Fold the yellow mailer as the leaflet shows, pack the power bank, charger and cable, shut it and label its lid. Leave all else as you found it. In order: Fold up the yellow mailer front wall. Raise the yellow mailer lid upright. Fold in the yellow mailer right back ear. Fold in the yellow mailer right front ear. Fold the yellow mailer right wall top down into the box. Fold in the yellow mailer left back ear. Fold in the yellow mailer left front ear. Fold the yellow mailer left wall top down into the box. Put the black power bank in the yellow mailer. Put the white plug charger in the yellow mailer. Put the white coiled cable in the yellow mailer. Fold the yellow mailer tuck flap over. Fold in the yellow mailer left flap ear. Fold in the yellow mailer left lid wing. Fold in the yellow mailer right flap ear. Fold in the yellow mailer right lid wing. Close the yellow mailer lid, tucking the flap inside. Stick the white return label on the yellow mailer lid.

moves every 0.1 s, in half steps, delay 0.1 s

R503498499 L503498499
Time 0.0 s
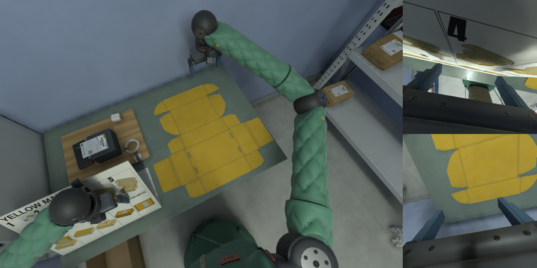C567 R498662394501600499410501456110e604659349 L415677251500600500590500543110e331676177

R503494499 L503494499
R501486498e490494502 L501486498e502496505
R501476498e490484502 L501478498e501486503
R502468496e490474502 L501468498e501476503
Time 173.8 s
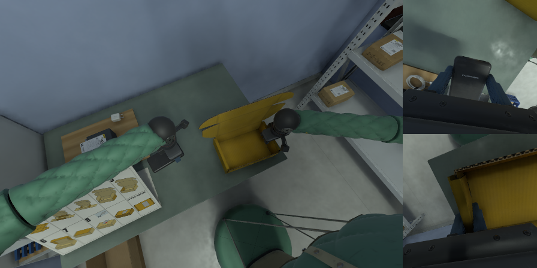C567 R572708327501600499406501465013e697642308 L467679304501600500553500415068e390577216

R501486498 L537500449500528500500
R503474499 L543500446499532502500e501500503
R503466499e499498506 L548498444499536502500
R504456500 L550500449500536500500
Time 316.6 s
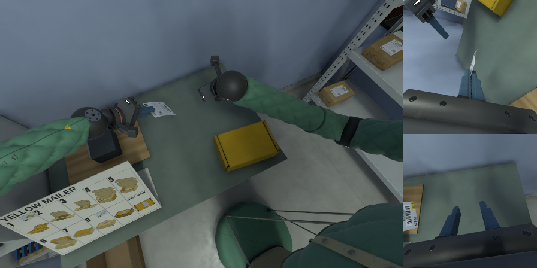C567 R499650363464576555584500555040e633657317 L452642334555562555451578461000e386539203

B498499500
B489497499
B477495498
B466492497
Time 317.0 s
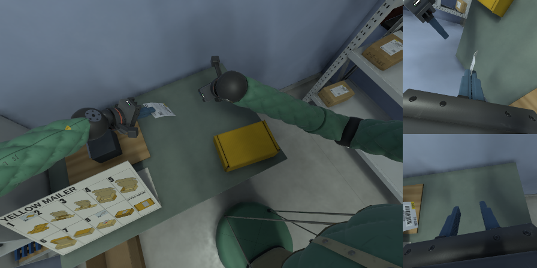C567 R500651362464576554584500555040e635657315 L453643333556562555452578461000e387538202

B456489497
B447487495
B440486494
B438484495
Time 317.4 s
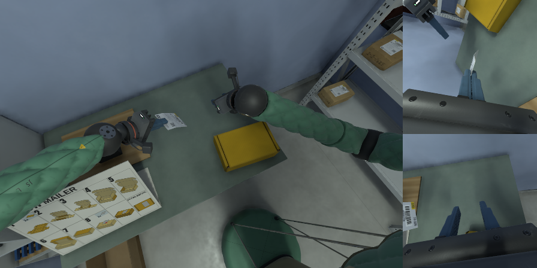C567 R515650348465576555584500554040e649657301 L467642320556562555451578461000e400537189

B436483496
L498502504 B439484496
B444485496
B448486496
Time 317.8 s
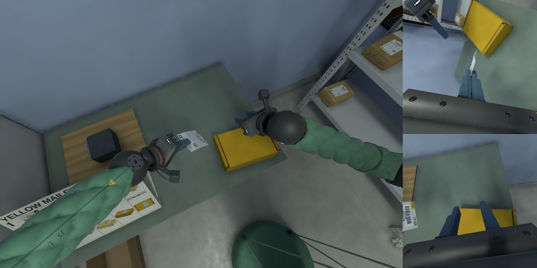C567 R535649329465576556585500553040e668657280 L487642301557562554450578462000e417539172

B456489497
B468492498
B478494498
hold
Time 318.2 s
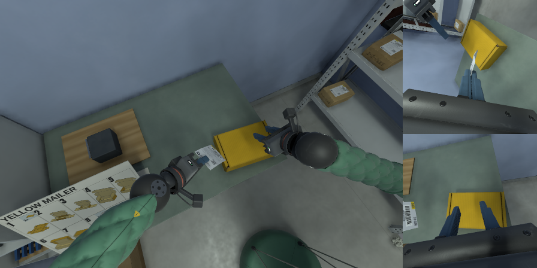C567 R549649315466575556586500552040e681657265 L501642287557562553450578463000e430539160

R501500503
hold
hold
hold
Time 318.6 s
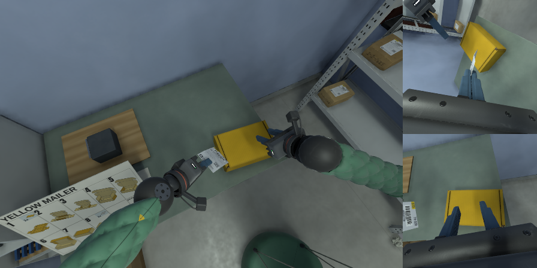C567 R550651314466576556586500552040e683657263 L502643287558562553450578462000e432539158

hold
hold
hold
hold
